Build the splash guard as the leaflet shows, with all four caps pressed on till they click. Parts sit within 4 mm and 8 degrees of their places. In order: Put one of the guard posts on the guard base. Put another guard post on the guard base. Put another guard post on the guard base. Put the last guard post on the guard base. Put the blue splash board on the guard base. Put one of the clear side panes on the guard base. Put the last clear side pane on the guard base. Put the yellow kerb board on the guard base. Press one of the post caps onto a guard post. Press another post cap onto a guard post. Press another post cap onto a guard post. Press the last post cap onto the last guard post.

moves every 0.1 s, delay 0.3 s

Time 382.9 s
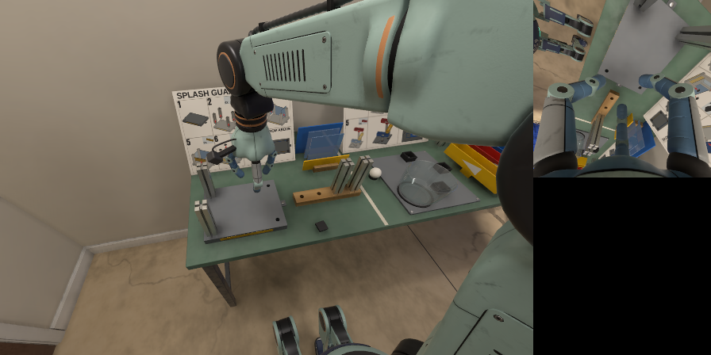C548 R499594330499600500481500598055t500465647i531518646m469518647e545514258 E488548

R535499514
R534500513
R535500513
R534500512
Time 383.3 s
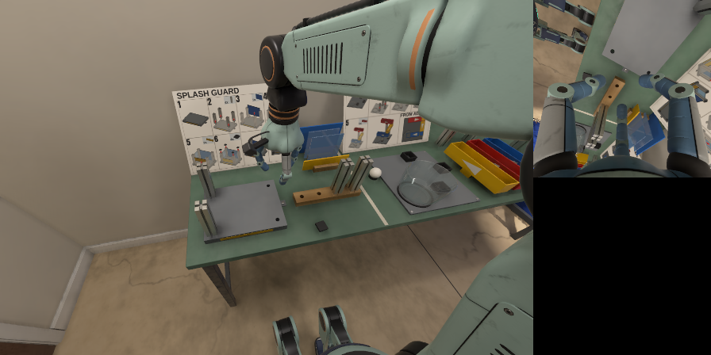C548 R514594336499600500480500598055t500465647i531518646m469518647e547513257 E488548

R534500512
R534500513
R535500514
R536500514
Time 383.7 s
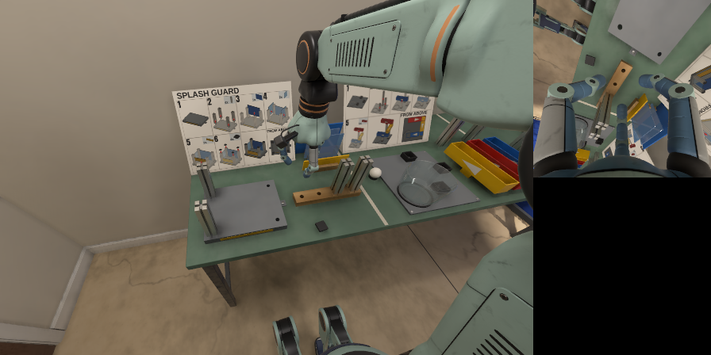C548 R530594341499600500481500598055t500465647i531518646m469518647e549514258 E488548

R536500513
R535500514
R535500514
R533501514
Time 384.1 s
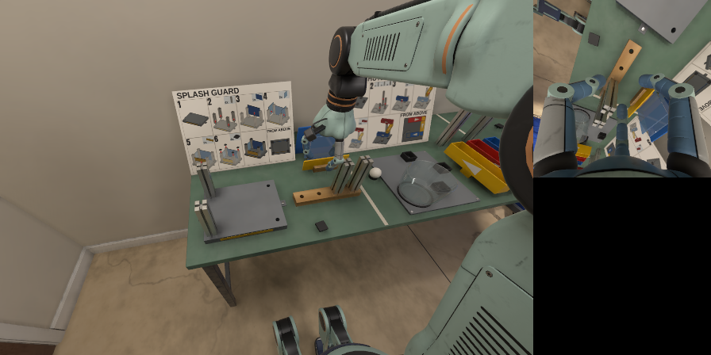C548 R545594347499600500480500598055t500465647i531518646m469518647e550515262 E488548

R528507511
R521516508
R511525505
R503531502
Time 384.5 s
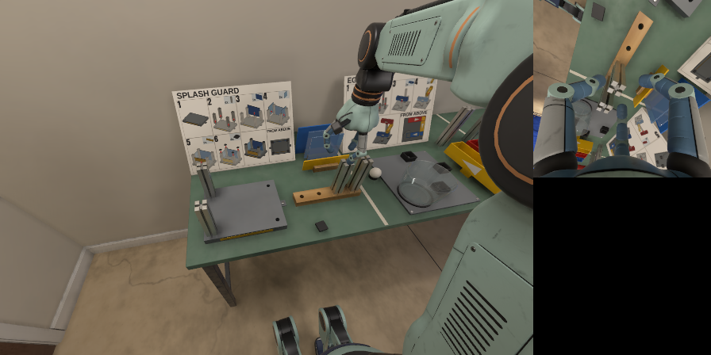C548 R559595353499600500480500598055t500465647i531518646m469518647e552517268 E488548

R500526500
R501519500
R501510500
R501505500
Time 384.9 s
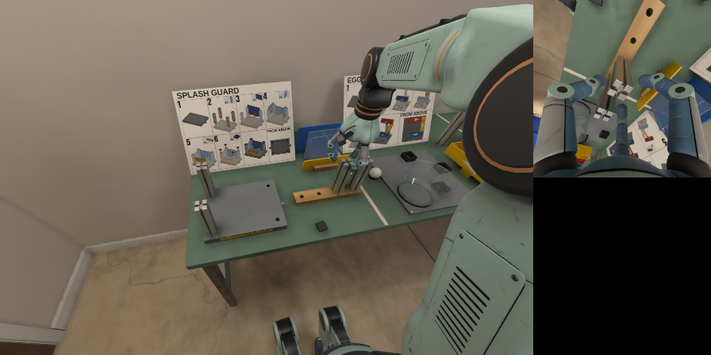C548 R562607354500600500481500598055t500465647i531518646m469518647e553519272 E488548

R500502500
hold
hold
hold
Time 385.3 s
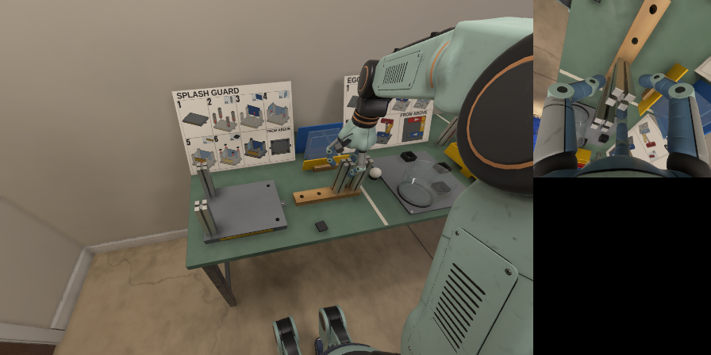C548 R563610354500600500481500598055t500465647i531518646m469518647e553519273 E488548

Rt500505500i496498500m505497500
hold
Rt500505500i496498500m505497500
Rt500505500i496498500m505497500
Rt500505500i496498500m505497500
Rt500505500i496498500m505497500
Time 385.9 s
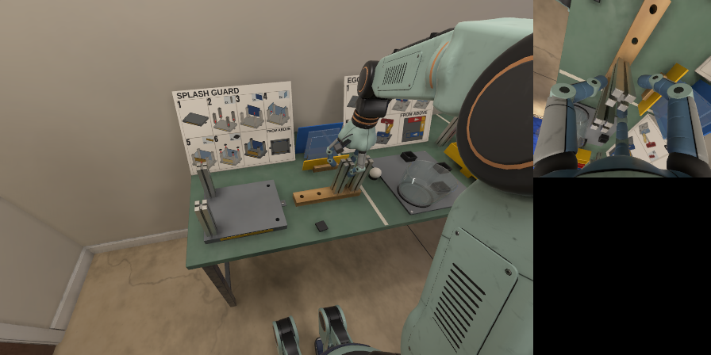C548 R563610354500600500481500598046t500469647i528516646m473516647e553519272 E488548

Rt500505500i496497500m505497500
Rt500505500i496497500m505497499
Rt500500499i496497500m501499499
Rt500506497i493496497m509495496
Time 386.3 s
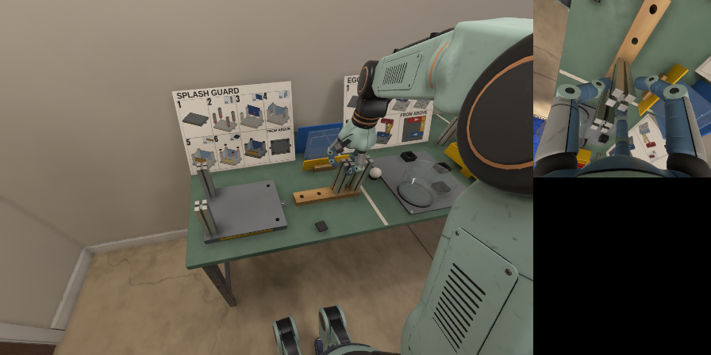C548 R563610354500600500481500598035t500475647i523514646m478512647e553519272 E488548

Rt500512494i485492492m517491491
Rt500516493i482490490m521489489
Rt500514494m519490490
Ri483491492
Ri483492492
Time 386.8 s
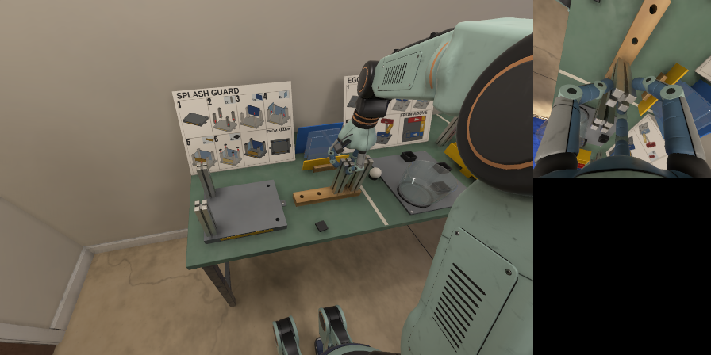C548 R563610354500600500481500598030t500478646i521512646m480511646e553519272 E488548

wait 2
R500493500
R500485500
R499477500
R496474500
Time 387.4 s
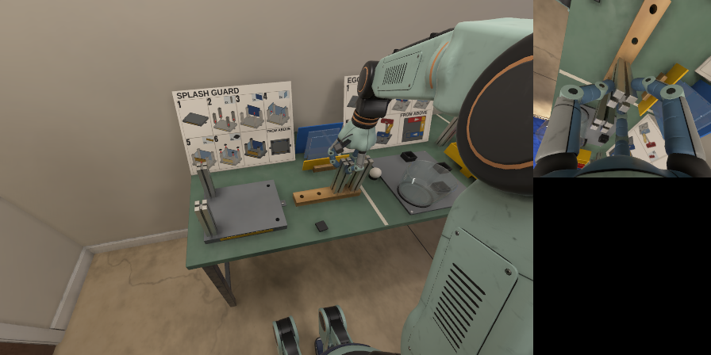C548 R563610354500600500481500598028t500479645i521511646m480511646e553519272 E488548

R487479502t500514494i480491490m521489489
R478488503i479491489m522489488
R471496504501499500500
R468500503
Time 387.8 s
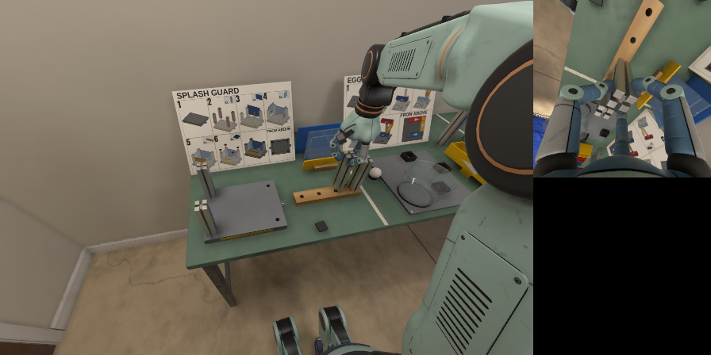C548 R561600354500600500481500598028t500479645i521511646m480511646e553518270 E488548

R467501502
R467501503
R467500504
R467500504
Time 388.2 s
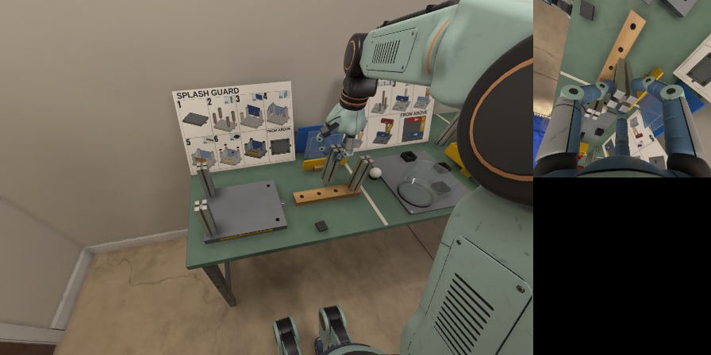C548 R549598356500600501480499598028t500480645i521512645m480511646e550518270 E488548

R468501503501500501500
R468501503
R467501503
R466502503
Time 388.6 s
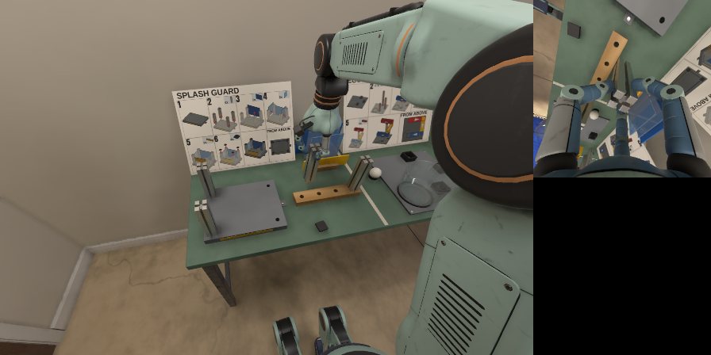C548 R534599357500600501480499598028t500480645i520512645m480511646e547519272 E488548

R467501502i478491489m523489488
R467500502501499501500
R468502503
R470503504
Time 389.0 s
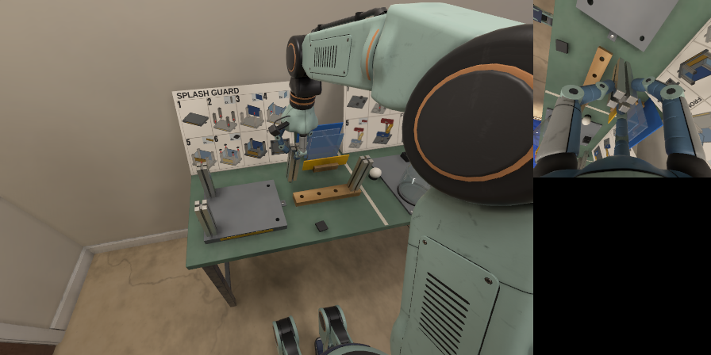C548 R519600359500600502480498598028t500480645i520512645m480511646e543522276 E488548

R478506502
R488507499
R495505499
R497503499
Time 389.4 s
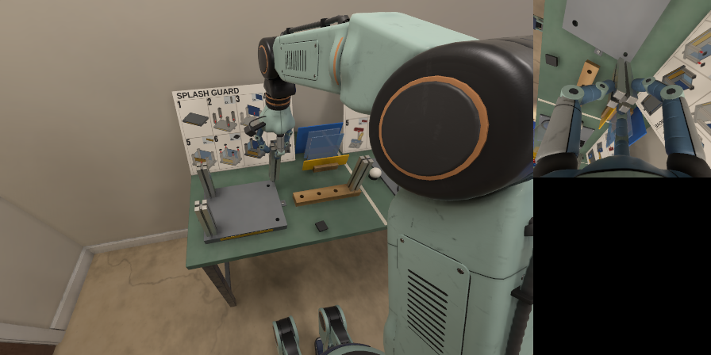C548 R506601360500600502479498598028t500480645i520512645m480511646e538524279 E488548

Ri478492489m524490487
hold
hold
hold
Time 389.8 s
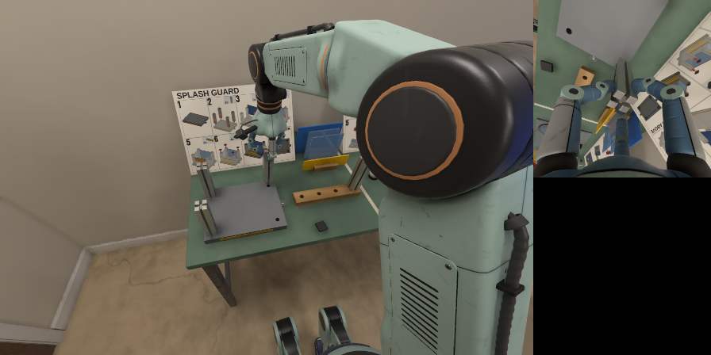C548 R503603359499600502479498598028t500480645i520512645m480511646e538525279 E488548

hold
R501501500500501499500
R501503499499501498500
R501503499
hold
R501500501
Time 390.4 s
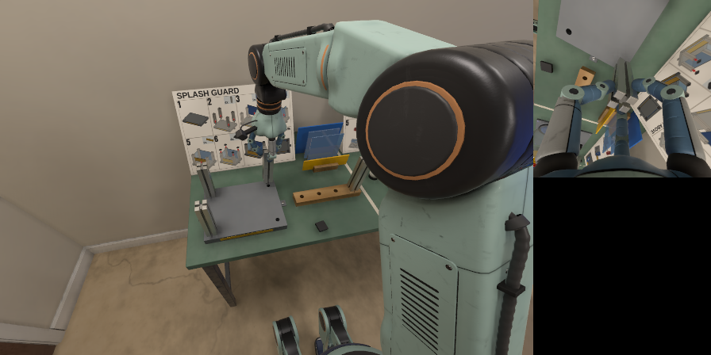C548 R504603359500600502480498598028t500480645i520513645m480511646e537525280 E488548

hold
hold
hold
hold
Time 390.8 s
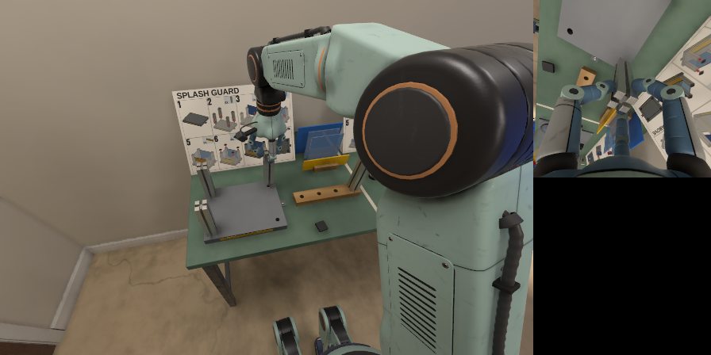C548 R504604359501600502480499598028t500480645i520513645m480511646e537525280 E488548

R500500499
Rm525491487
R499501499
R499502499
R500502500499500500500t500512495i477492488m524491488
R500503500
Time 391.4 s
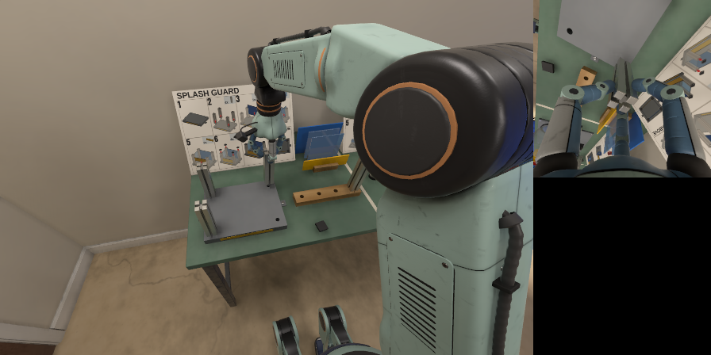C548 R504604359501600502480499598028t500480645i520513646m480511646e537525280 E488548

R500503500
R500503500
R500503500
R500503500
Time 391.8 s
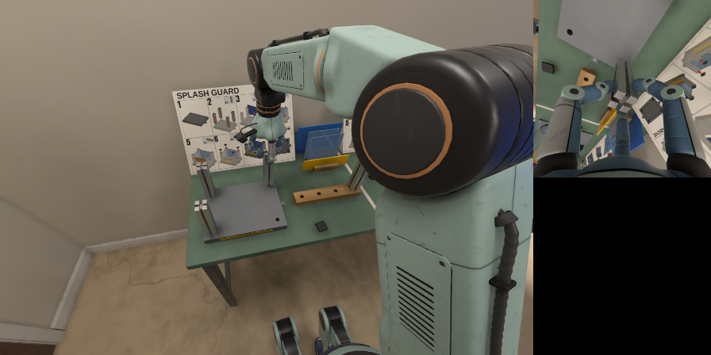C548 R504606359501600501480500598028t500481645i520513646m480512646e537525280 E488548

hold
hold
hold
R500502500
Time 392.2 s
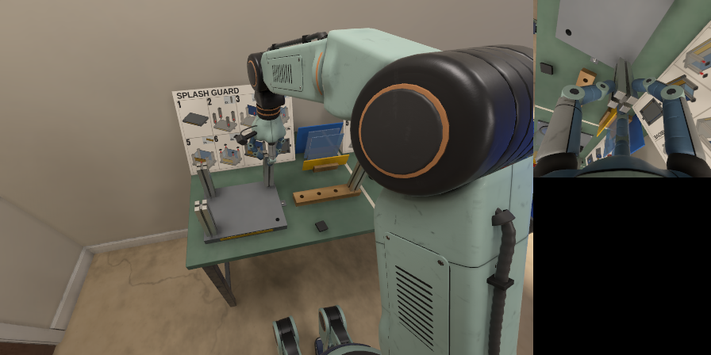C548 R504607359501600501480500598028t500481645i520513646m480512646e537526281 E488548

R500504499
R500506500
R500506500
R500505500
R500504500
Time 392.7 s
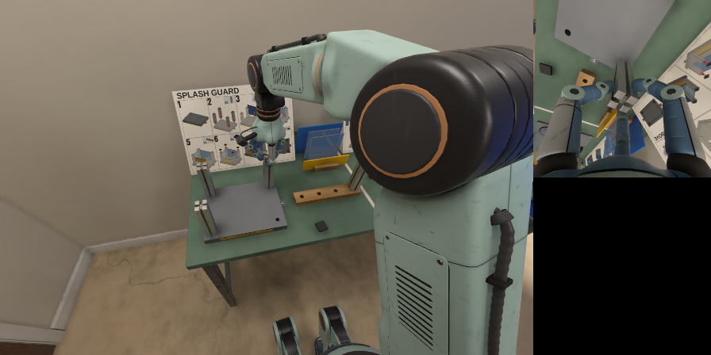C548 R504608359501600501480499598028t500481645i520513646m480512646e537526281 E488548

R500503501t500511495
hold
hold
R500503500t500508497i482493492m519493492
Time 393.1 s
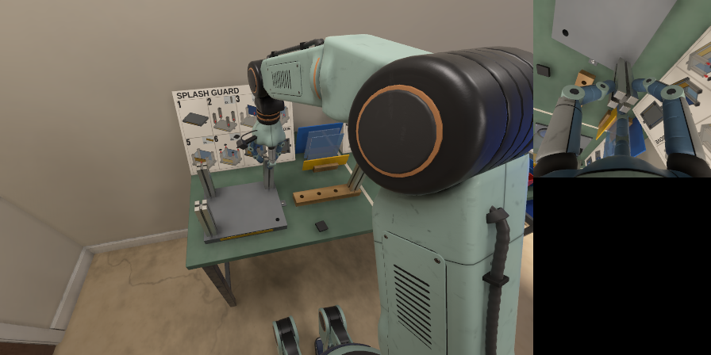C548 R504610359501600501480499598028t500481645i520513645m480512646e537526282 E488548

Rt500503499i494498498m507498498
Rt500499500i501500500m499500500
Rt500497500i502501500m497501500
Rt500495500i504502500m496502500
Rt500486500i511506500m490507499
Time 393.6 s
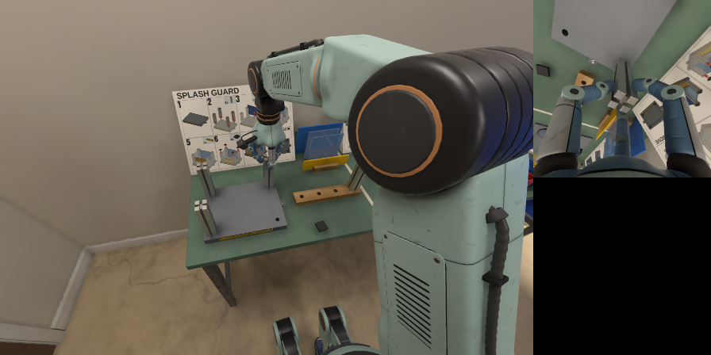C548 R504610359501600501480499598030t500480646i521513646m479512647e537526282 E488548

Rt500488501m491506500
Rt500491501i505503501m494504500
hold
hold
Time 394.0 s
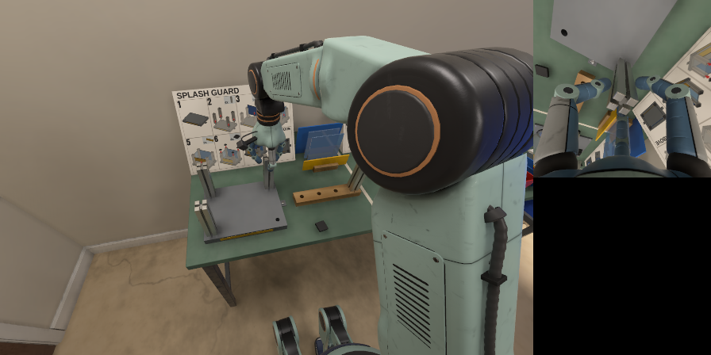C548 R504611359501600501480500598051t500468646i530518646m471517646e537526282 E488548

Ri499499500
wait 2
R500492501
R500483501
R501473500
R502469500
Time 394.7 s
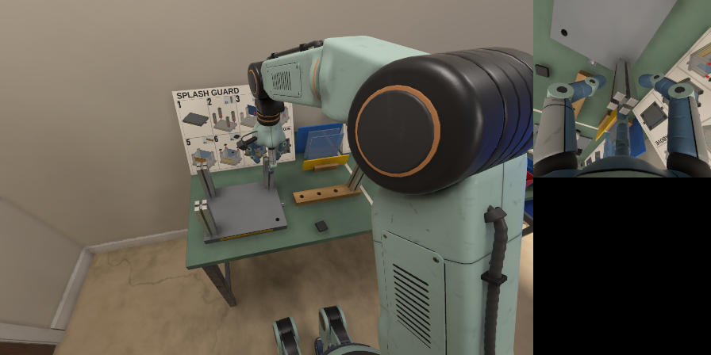C548 R504611359501600501480500598055t500465647i531518647m469518646e537526281 E488548

R508471500499500501500
R515479500
R524488500
R532497499
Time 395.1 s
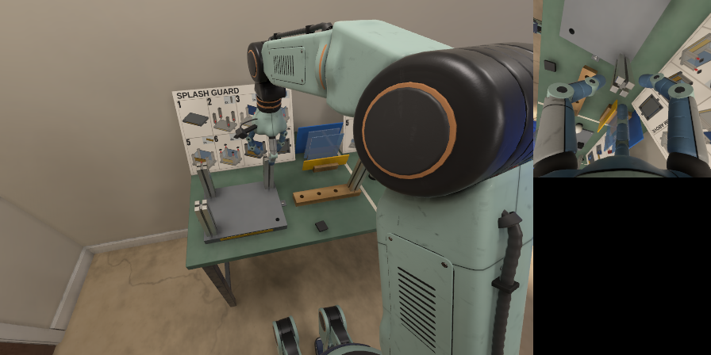C548 R505599359501600501480499598055t500465647i531518647m469518646e538524279 E488548

R536499499
R537499500
R536499499
R537501498
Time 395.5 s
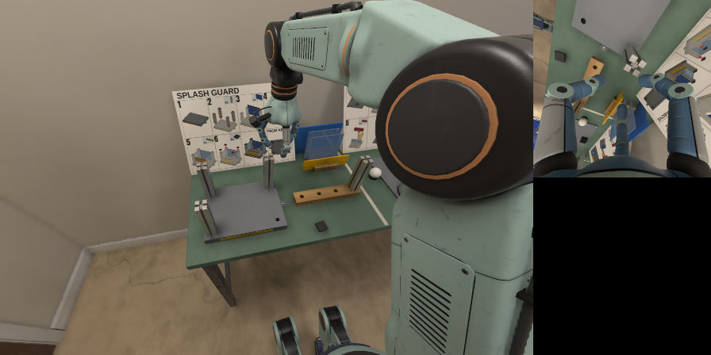C548 R516594359500600500480500598055t500465647i531518647m469518646e543522276 E488548

R538500499
R539499499
R538499498
R536500498
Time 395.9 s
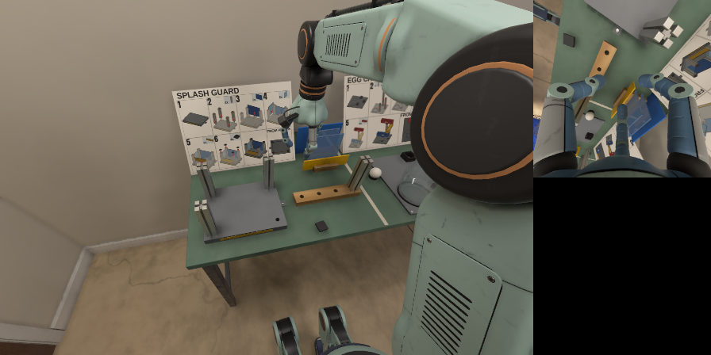C548 R532594359499600500480500598055t500465647i531518647m469518646e547520273 E488548

R536500499
R537500499
R537500499
R538500500
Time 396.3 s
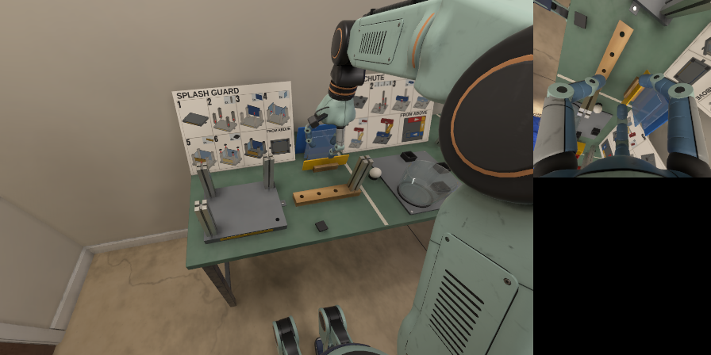C548 R549594358499600500480500598055t500465647i531518647m469518646e551519272 E488548

R538500500
R535502499
R529508499
R522515499
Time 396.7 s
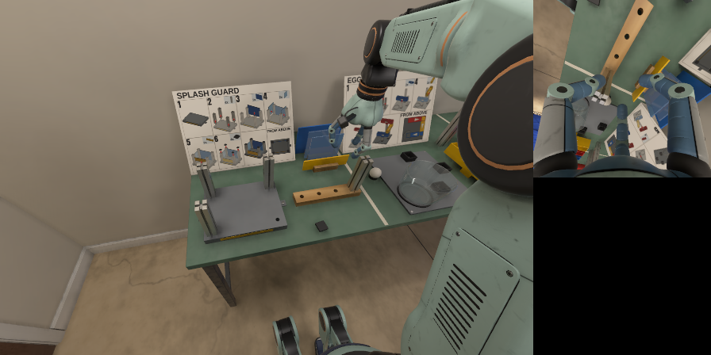C548 R566594358499600500480500598055t500465647i531518647m469518646e555519273 E488548

R512526500
R504533500
R500528501
R499518501
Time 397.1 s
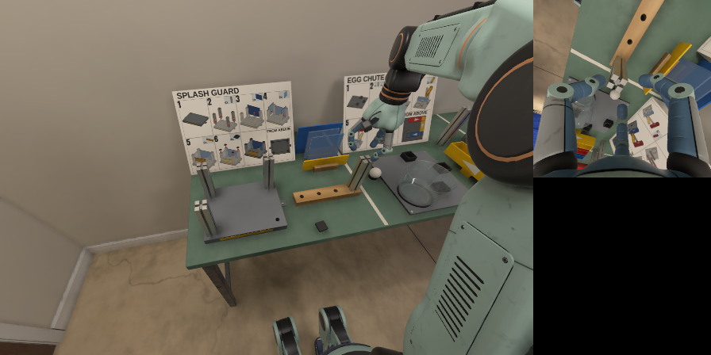C548 R577599357500600500480500598055t500465647i531518647m469518646e557520275 E488548

R500509500
R500504499
hold
R501500500
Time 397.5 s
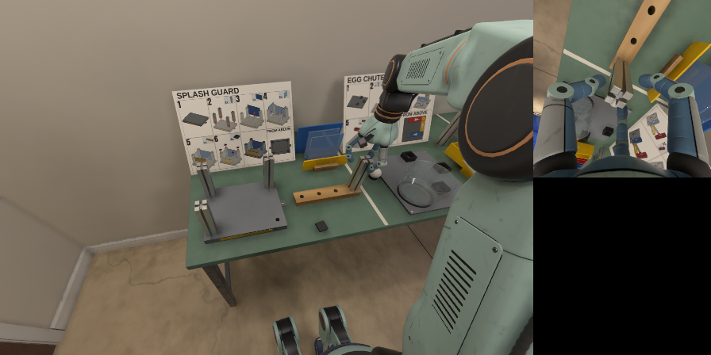C548 R577610358500600500480500598055t500465647i531518647m469518646e558521277 E488548

hold
hold
hold
Rt500505500i496497500m504497500
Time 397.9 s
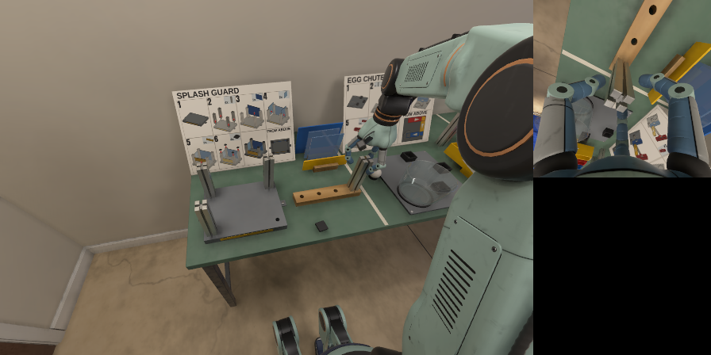C548 R578610357500600500480500598055t500465647i531518647m469518646e558521277 E488548

hold
Rt500505500i496498500
Rt500505500i495498500m504498500
Rt500505500i495498500m504498500
Rt500505500i496498500m504498500
